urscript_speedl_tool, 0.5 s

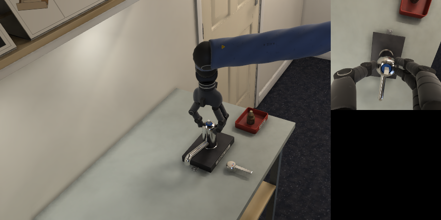R 75 904 1085, 0 100 0, 87 0 -50, 45, tips 0 -35 176, 15 32 178, -15 33 178. Camera 1896, -6 60 80, 99 10 0

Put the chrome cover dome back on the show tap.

speedl(in_tool([0.000, -0.001, -0.012, 0.00, 0.00, 0.00]), a=5)
rq_move(171)
set_thumb([0.000, -0.054, 0.015])
set_index([0.000, 0.043, 0.010])
set_middle([0.000, 0.045, 0.010])
